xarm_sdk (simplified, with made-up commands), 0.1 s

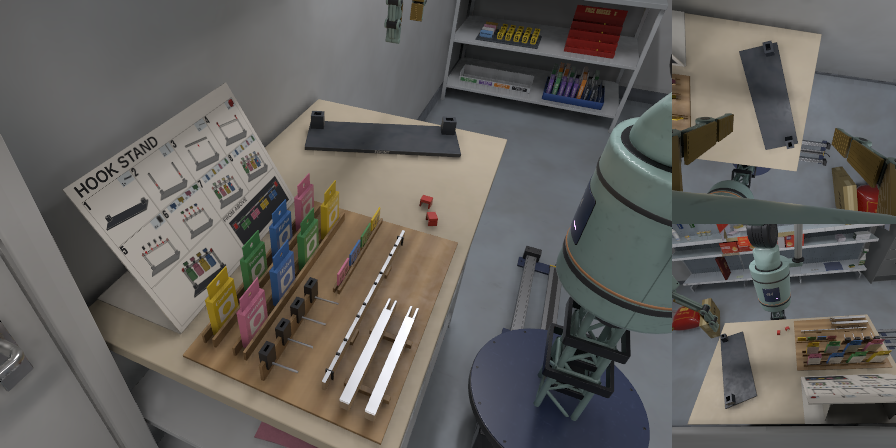R 639 -243 1136, 0 0 -100, 0 -100 0, 176. Base. Camera 295 939 1529, 31 -70 -64, -91 -41 1
arm.set_servo_cartesian([638.5, -242.6, 1136.1, -179.8, 0.0, 0.0])
arm.set_gripper_position(850)
base.move(0.0, 0.0, 0.0)

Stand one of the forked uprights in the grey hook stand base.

arm.set_servo_cartesian([638.5, -241.7, 1136.3, -180.0, 0.0, 0.0])
base.move(0.0, 24.5, 0.0)
